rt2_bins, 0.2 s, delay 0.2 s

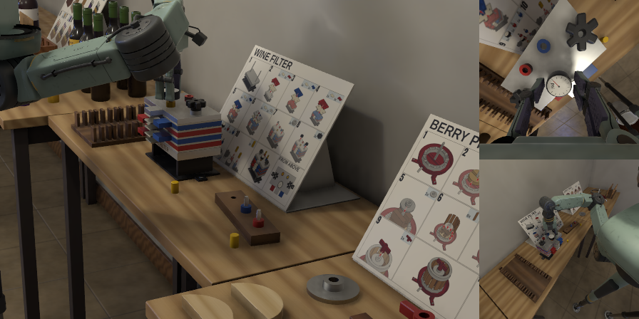R 543 184 191, 0 0 -100, -36 -93 0, 52. Base. Camera 664 -1549 655, 2 94 -34, 100 -1 3

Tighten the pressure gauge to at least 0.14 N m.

0 128 128 128 128 128 207 144 128 128 128
